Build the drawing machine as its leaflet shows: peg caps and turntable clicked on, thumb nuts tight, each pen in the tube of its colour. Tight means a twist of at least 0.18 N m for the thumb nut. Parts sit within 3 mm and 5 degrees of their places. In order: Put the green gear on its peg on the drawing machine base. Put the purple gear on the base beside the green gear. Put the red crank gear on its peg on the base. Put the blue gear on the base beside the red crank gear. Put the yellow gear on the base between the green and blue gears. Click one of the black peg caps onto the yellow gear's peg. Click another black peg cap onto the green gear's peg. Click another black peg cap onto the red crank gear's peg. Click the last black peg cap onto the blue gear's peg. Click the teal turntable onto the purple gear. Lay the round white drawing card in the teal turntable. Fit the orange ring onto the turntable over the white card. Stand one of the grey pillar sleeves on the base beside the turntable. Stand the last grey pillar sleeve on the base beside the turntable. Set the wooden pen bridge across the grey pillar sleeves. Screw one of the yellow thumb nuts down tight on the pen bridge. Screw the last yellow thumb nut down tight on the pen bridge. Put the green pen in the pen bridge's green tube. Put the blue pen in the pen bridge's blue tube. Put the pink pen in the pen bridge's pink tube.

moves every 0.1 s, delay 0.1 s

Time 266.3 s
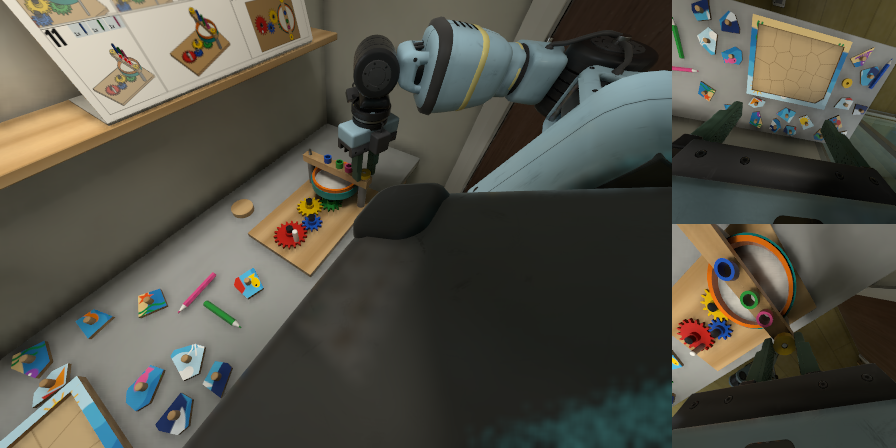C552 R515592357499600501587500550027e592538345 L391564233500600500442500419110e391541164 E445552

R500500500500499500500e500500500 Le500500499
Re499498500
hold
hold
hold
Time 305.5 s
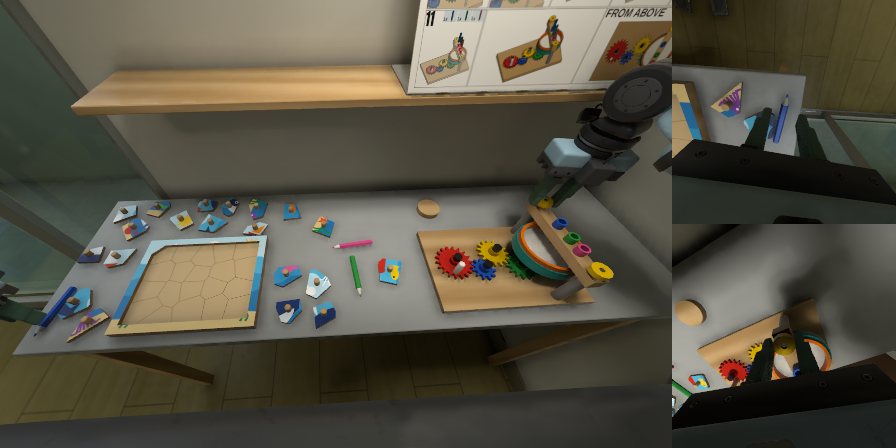C551 R606591336500600501596501473028e633546264 L363612285500600499401500511035e353540211 E497552

R500500500499551500500
R499500500500553500500
R499500500500554500500e500499500
R499500500500554500500
R499500501500553500500
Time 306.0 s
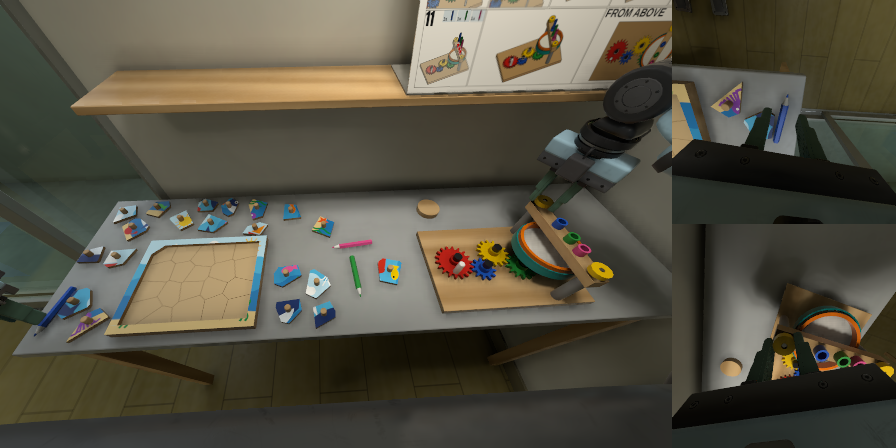C551 R606591335500600501529501404028e633546264 L363612285500600499401500511035e353540211 E497552

R499500501500552500500
R499500501500553500500e499499502
R499500501500553500500
R499500501500553500500
R499500502500553500500
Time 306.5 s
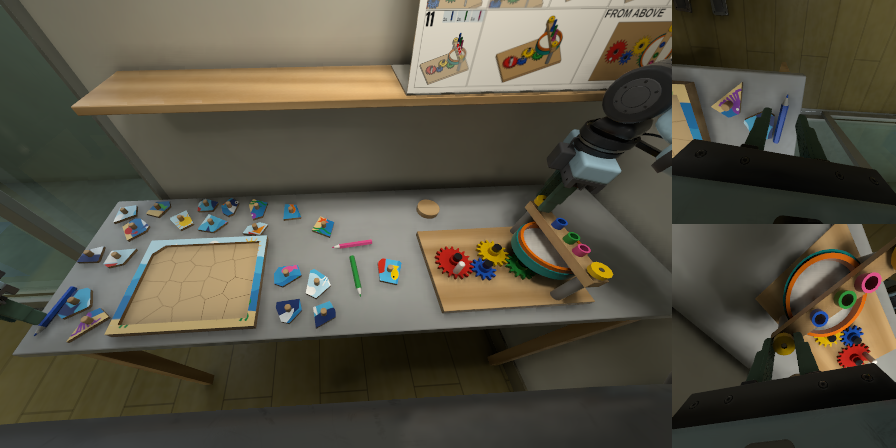C551 R606591335500600500444500417028e633547264 L363612285500600499401500511035e353540211 E497552

R500501501500553500500e500499500
R500500501501553500500
R500501501501554500500
R500501501500554500500
R500501501500553500500e500499500
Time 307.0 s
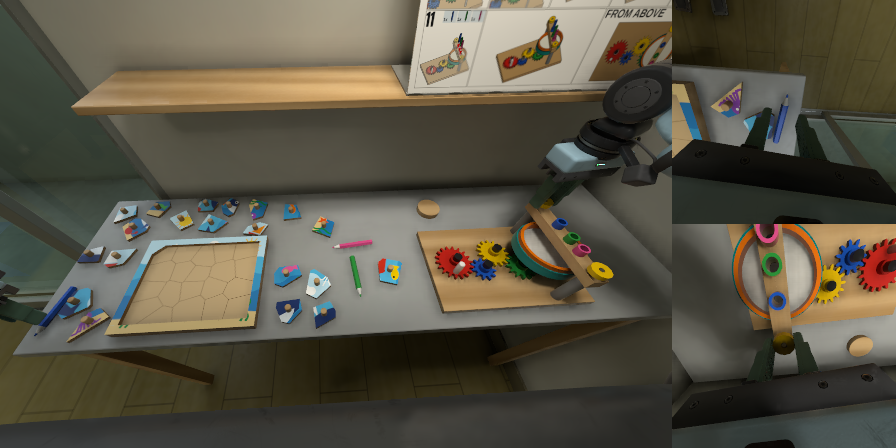C551 R606591335499600500401499513027e633548264 L363612285500600499401500511035e353540211 E497552

R500501501501554500500
R500501501500554500500
R500501501500554500500
R500501501500553500500
R500501501500554500500e500497501
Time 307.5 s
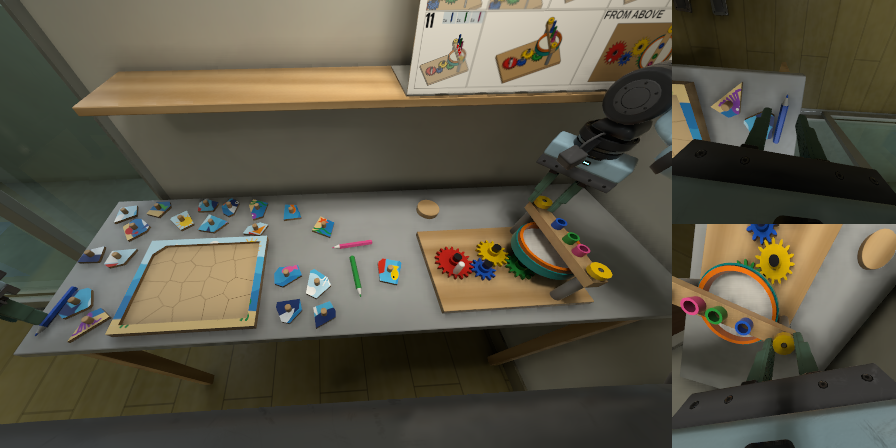C551 R606592336499600501458499591027e633548264 L363613285500600499401500511035e353540211 E497552

R500501501500554500500
R500501501500554500500
R500501501500553500500
R500501501500549500500
R500501501500531500500
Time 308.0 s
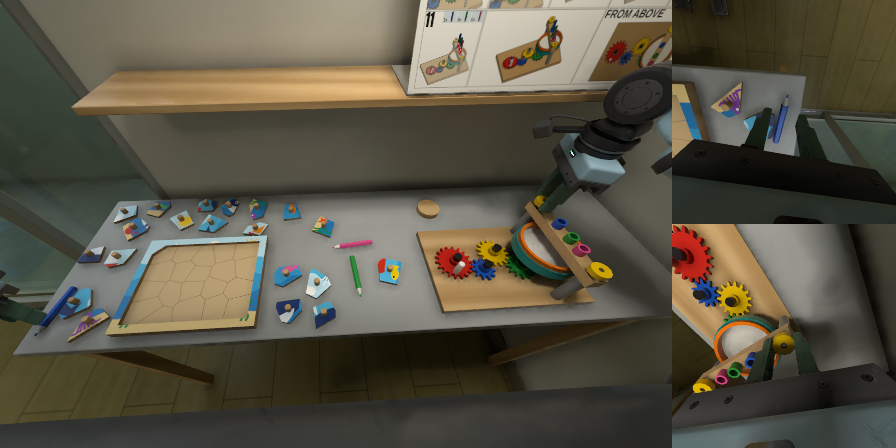C551 R606592335499600501552499585027e633548264 L363612285500600499401500511035e353540211 E497552

hold
R500500501500502500500
hold
hold
R500500500500500500500
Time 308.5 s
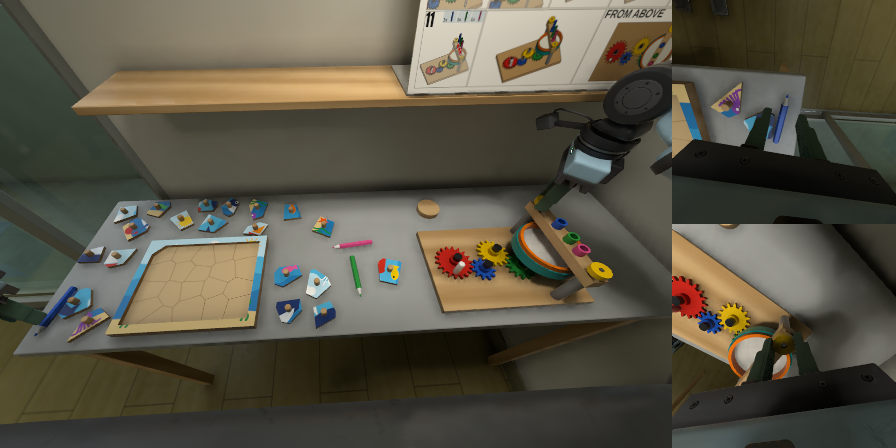C551 R606592335499600502562499579027e633548264 L363612285500600499401500511035e353540211 E497552

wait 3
R500500500500500500515
R500500500500500500507
hold
hold
R500500500500498500500
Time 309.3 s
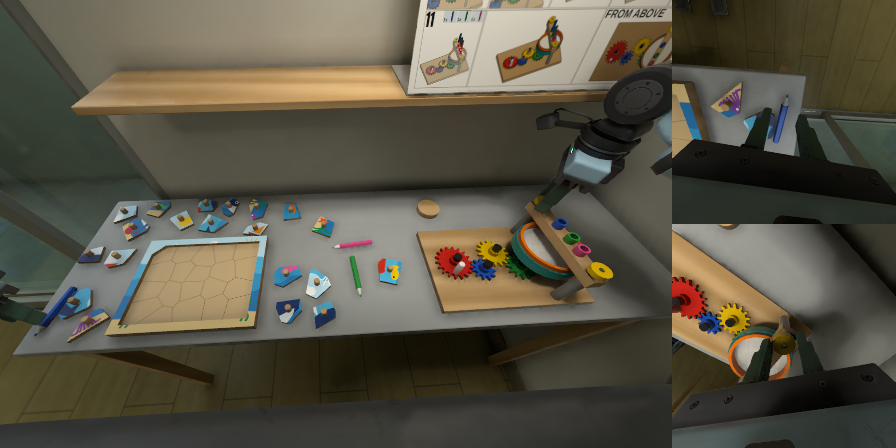C551 R606592335499600502562499579034e633548264 L363612285500600499401500511035e353540211 E497552

R500500501500482500500
R500500501500462499500
R500501501500452499500
R499500500500450500500
R500500500500450500500e501496499
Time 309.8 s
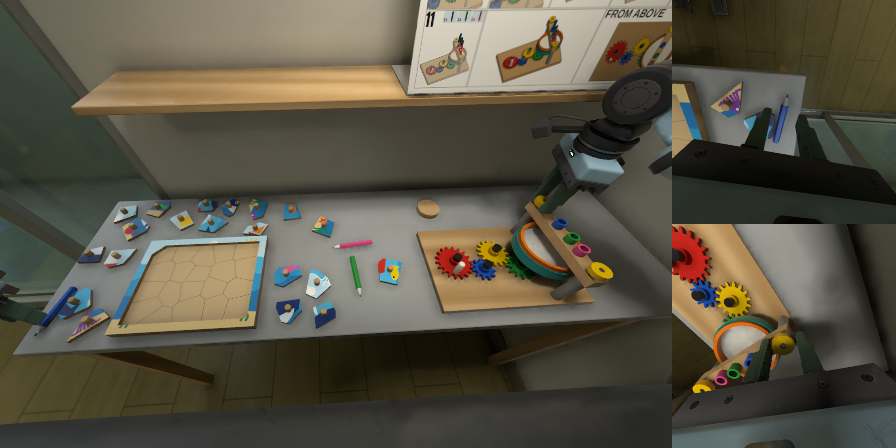C551 R606592336500600501510499599034e633549264 L363612285500600499401500511035e353540211 E497552

R500500500500449500500
R500500500500449500500
R500500500500450500500
R500500500501450500500
R500500500501450500500
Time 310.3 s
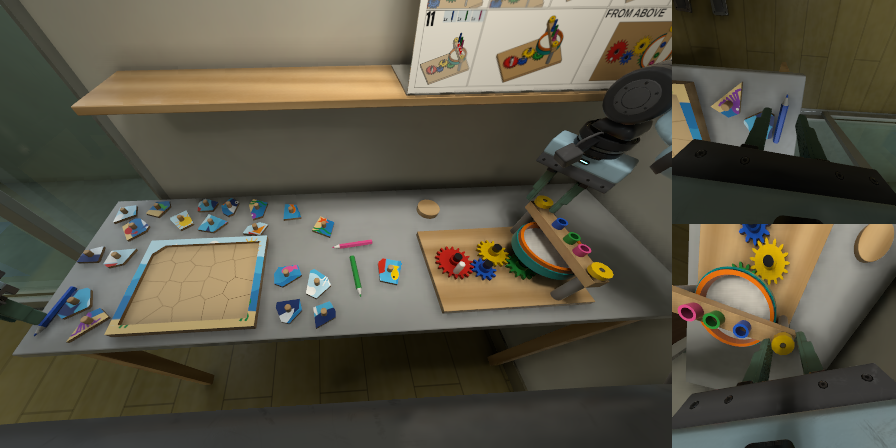C551 R606591336499600502424498566034e633548264 L363612285500600499401500511035e353540211 E497552

R500500500500450500500e500497500
R500500500500449499500
R500500501501450499500
R500501500500450500500
R500500500500450500500
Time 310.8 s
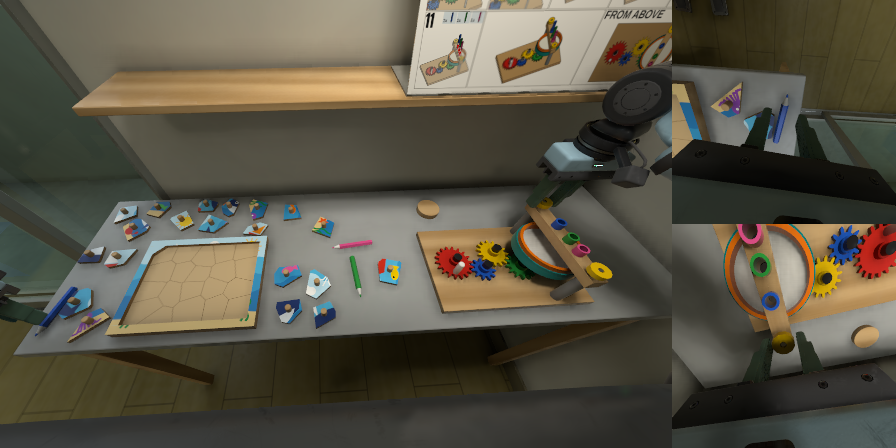C551 R606592336499600502403499477034e633548264 L363613285500600499401500511035e353540211 E497552

R500500500500449500500
R500500500500449499500e500497501
R500500500500450499500
R500499500501450500500
R500500500501450500500
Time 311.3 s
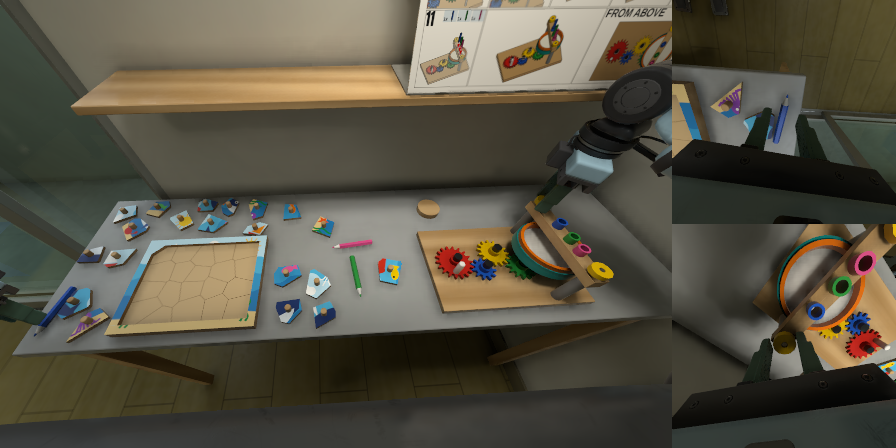C551 R606591336499600501471501404034e633547264 L363612285500600499401500511035e353540211 E497552

R500501500500449500500
R500500500500449500500e500497500
R500500500500449500500
R500500500501450499500
R500500500500450500500
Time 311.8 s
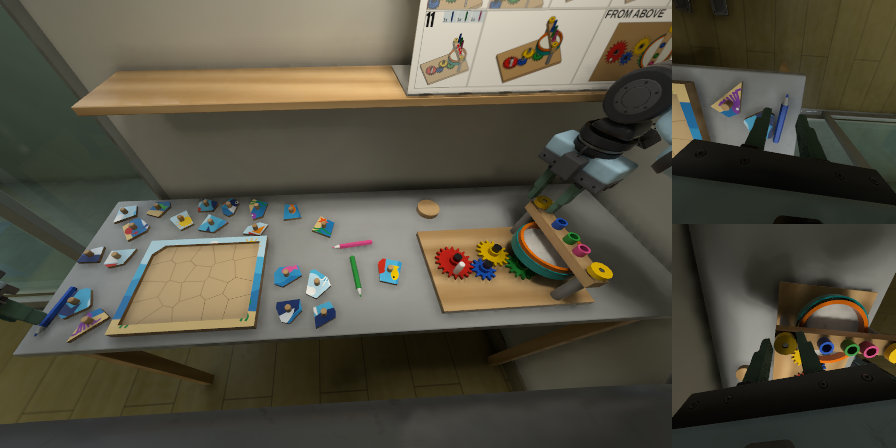C551 R606592336499600501554501416034e633547264 L363613285500600499401500511035e353540211 E497551

R500500500500449500500
R500500500501450500500e500498501
R500500500501452500500
R500499500500466500500
hold
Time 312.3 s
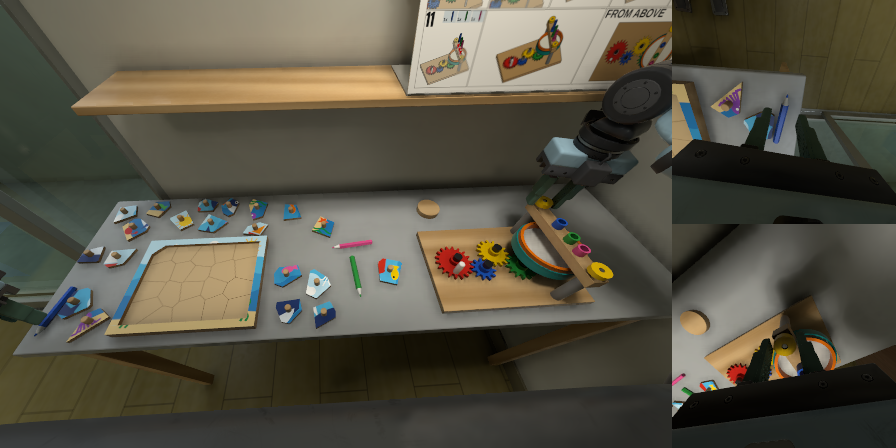C551 R606592336499600501600501495034e633547264 L363612285500600499401500511035e353540211 E497552

R500500500500498500500
hold
R500500500500500500466
R500501500
R500501500501502499500
R500501499501517499500
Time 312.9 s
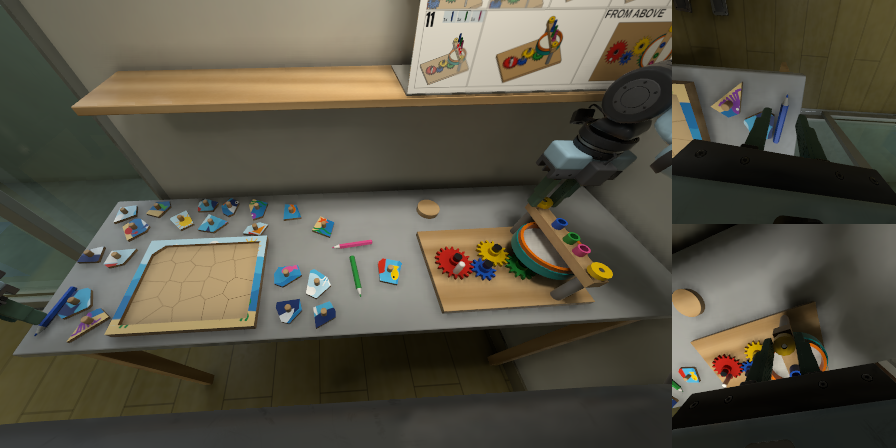C551 R606592336500600501600500496028e633547264 L363612285500600499401500511035e353540211 E497552

R500501499500537500500e501497499
R500501499499549500500
R499501499500552500500
R499501500500550500500
R499501500500550501500
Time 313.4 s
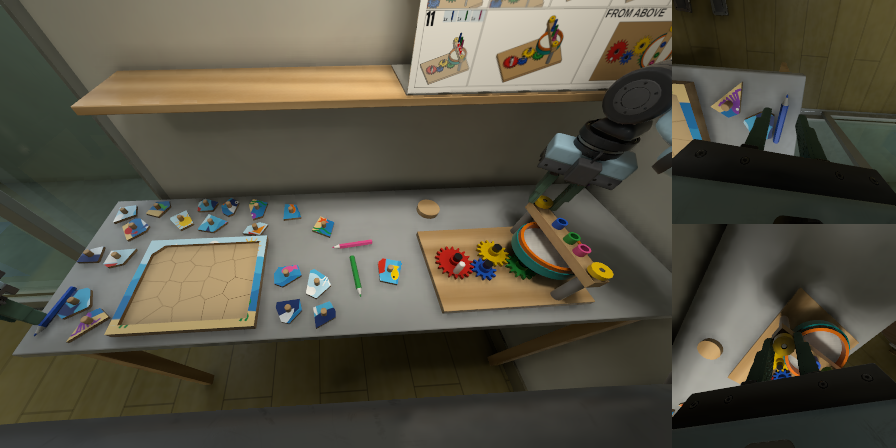C551 R606592336500600501564501423028e633547264 L363612285500600499401500511035e353540211 E497552

R499501500500551501500
R499501500500551501500e500499500
R499501500500550500500
R499501500500551500500
R498501500500551501500
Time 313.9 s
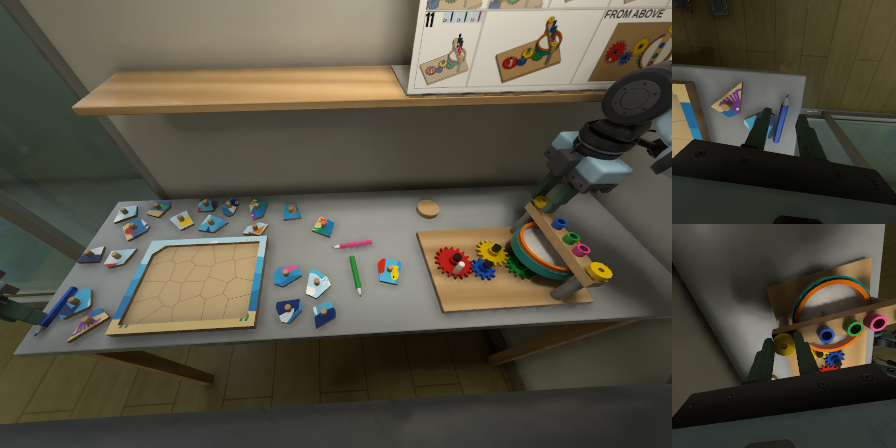C551 R606592335500600501474501404028e633548264 L363613285500600499401500511035e353540211 E497552

R498501501500551501500
R499501501500551500500e500499500
R499501501500550500500
R499501501500550500500
R499501501500551500500
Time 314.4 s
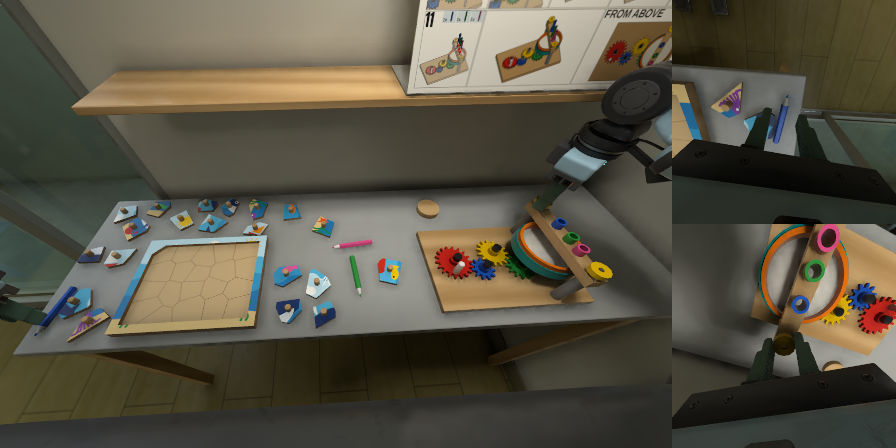C551 R606592335500600500410500457028e633548264 L363612285500600499401500511035e353540211 E497552

R499501502500551500500e500498500
R499501502500551500500
R500501502501551500500
R500501502501551500500
R500501502500551500500
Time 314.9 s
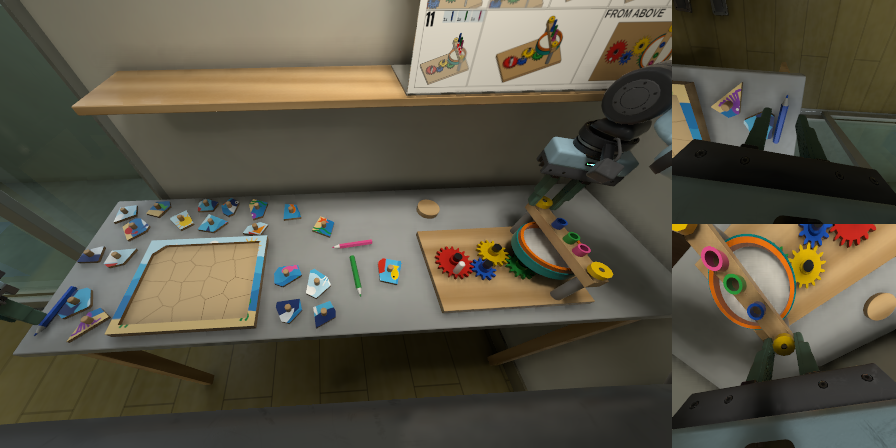C551 R606592335499600501418499558028e633548264 L363612285500600499401500511035e353540211 E497552

R500501502500551500500
R500501501500551500500e501499498
R500501501500550500500
R500501501500551500500
R501501501500551500500
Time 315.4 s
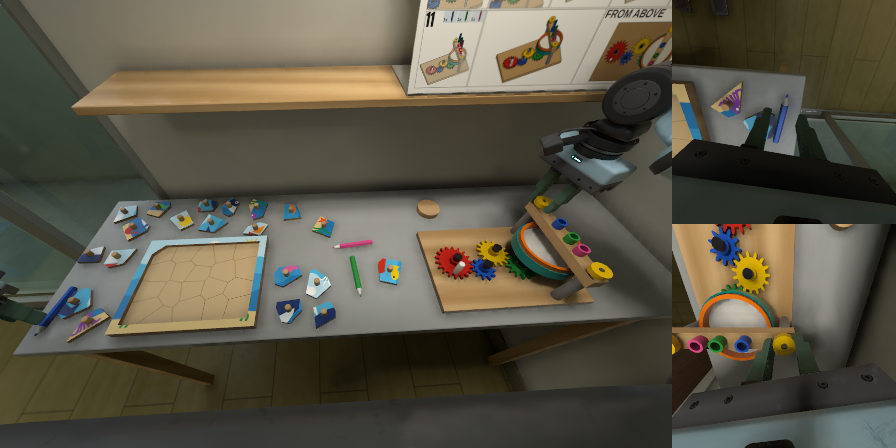C551 R606592335499600501501499600028e633549264 L363612285500600499401500511035e353540211 E497552

R501501501500550500500
R501501501500549500500e500497501
R500501500500534500500
R500501500500514500500
hold
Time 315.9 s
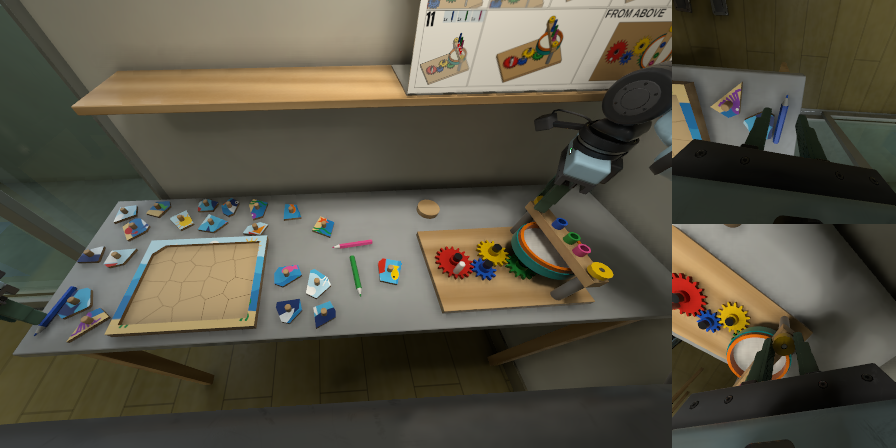C551 R606592335499600501563500578028e633548264 L363612285500600499401500511035e353540211 E497552

R500501500500500500500
R500501500500500500514
R500501500500500500507
hold
hold
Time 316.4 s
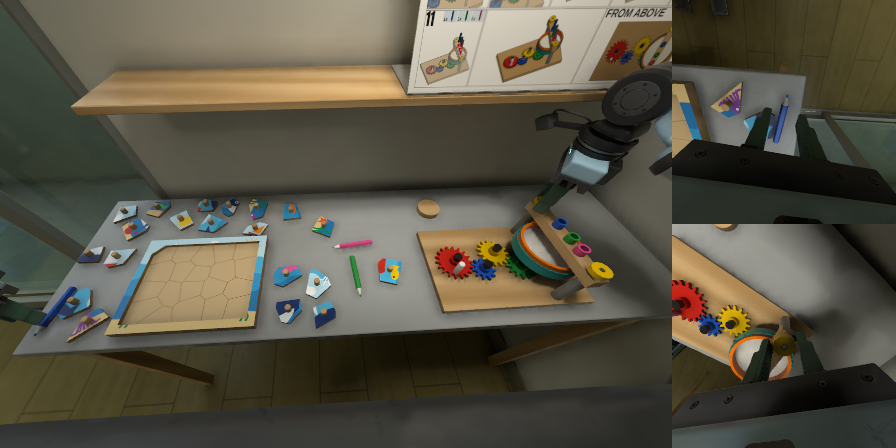C551 R606592335499600501564500577035e633548264 L363612285500600499401500511035e353540211 E497552

R500500500500499500500
R500500500500484500500
R501500500500466500500
R501500500500456499500
R500500500501454499500
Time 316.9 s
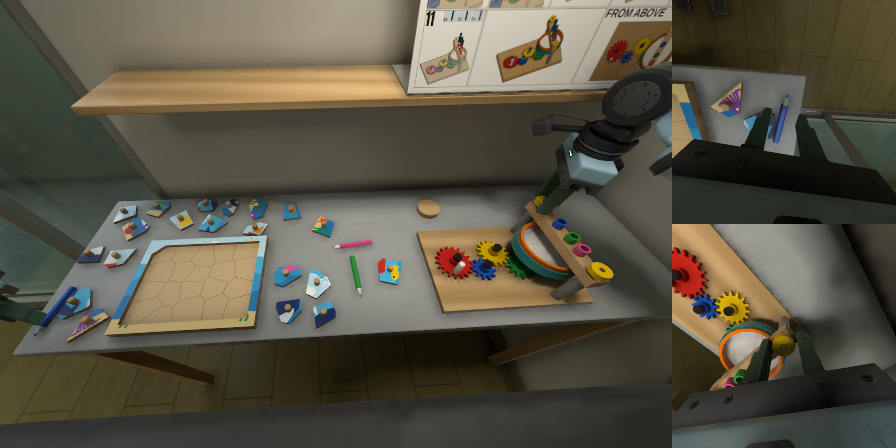C551 R606592335499600501526499597035e633549264 L363612285500600499401500511035e353540211 E497552

R499500500501455500500
R500500500500455500500
R500500500500454500500e500498500
R500500500500454500500
R500500500500454500500
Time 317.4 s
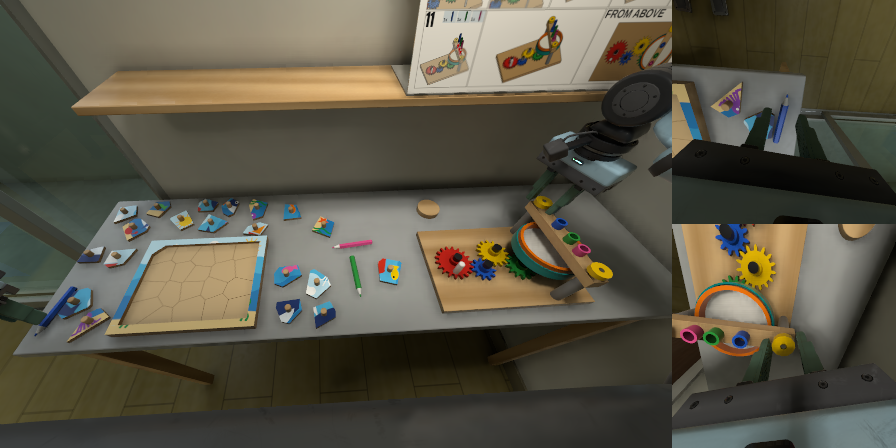C551 R606592336499600502444498583035e633549263 L363613285500600499401500511035e353540211 E497551

R500500500500454499500
R500500500500455499500e501496499
R500500500500456500500
R500499500500470500500
R501500500500488500500
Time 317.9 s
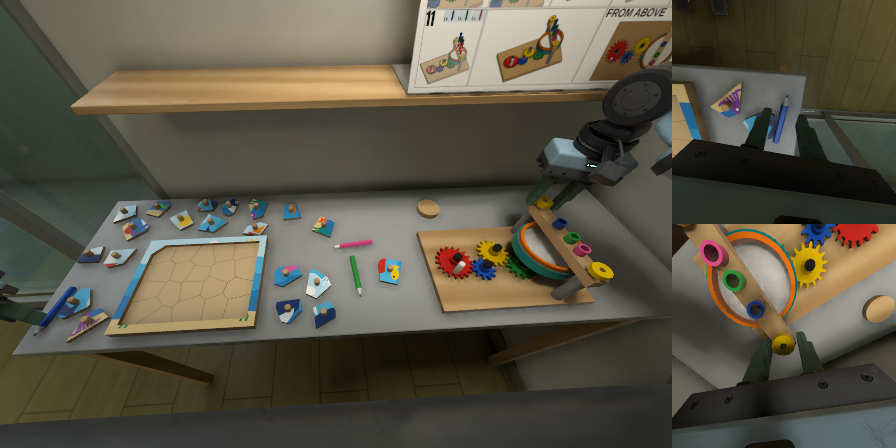C551 R606592335499600502402499519035e633548263 L363612285500600499401500511035e353540211 E497552

hold
hold
R499499500500500500465
R499499500500502500500
R499499500500512500500
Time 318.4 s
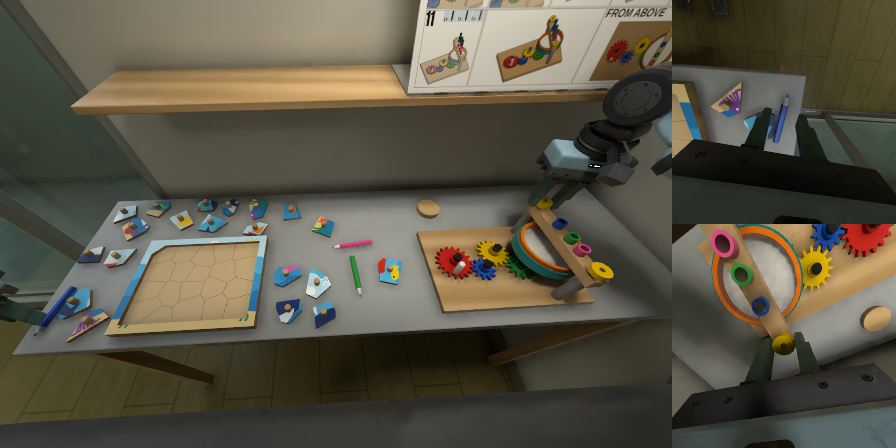C551 R606592335499600502402499522029e633548263 L363612285500600499401500511035e353540211 E497552

R499499500500523500500
R499499500499528500500
R499499500499528500500
R499499500500524500500
R500500500500499500500
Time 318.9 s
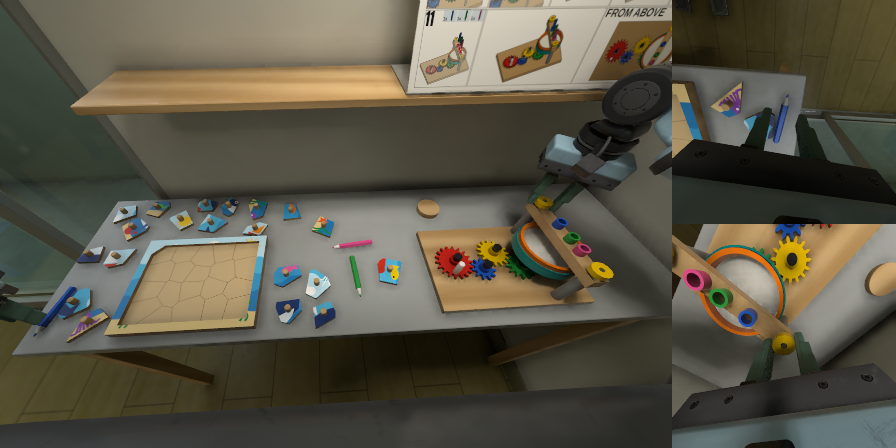C551 R606592335499600501421499561029e633548264 L363612285500600499401500511035e353540211 E497552

hold
hold
hold
hold
R500500500500511500500
R500500500500521500500
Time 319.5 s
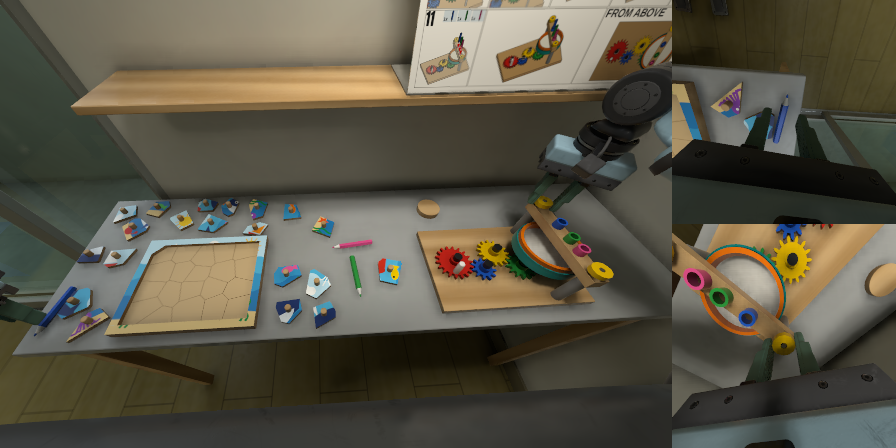C551 R606592335499600501422499563029e633549264 L363612285500600499401500511035e353540211 E497552

R499500500500516500500
hold
hold
R500500500500507500500
R500500500500514500500
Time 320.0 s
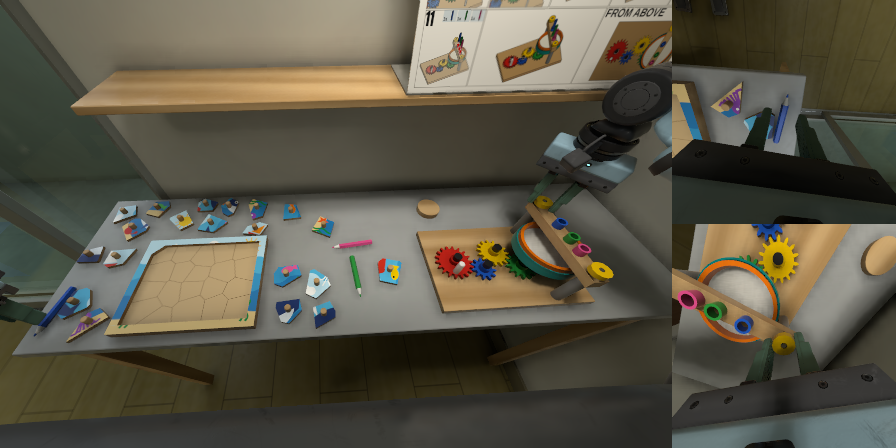C551 R606592335499600501431498573029e633549264 L363612285500600499401500511035e353540211 E497552

R500500500500517500500
R499500500500517500500
R499500500500516500500
R499500500500516500500e500496501
R499500500499517500500
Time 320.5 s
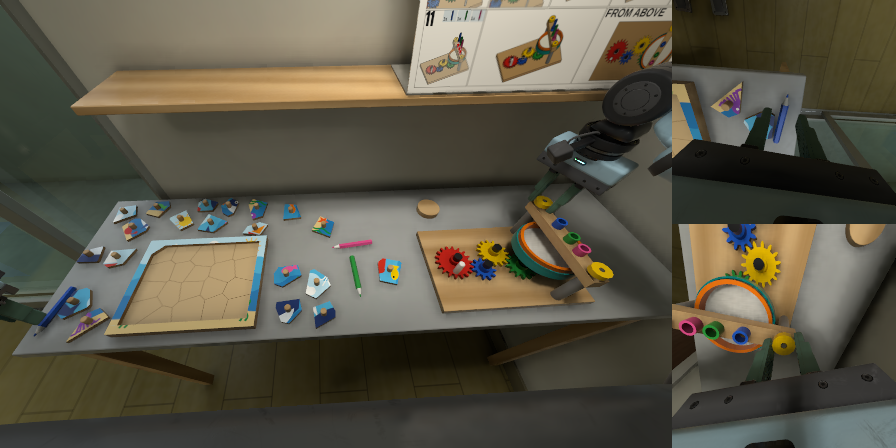C551 R606592335499600501460498592029e633549264 L363612285500600499401500511035e353540211 E497552

R499501500499516500500
R499501500500512500500
R500500500500499500500
hold
hold
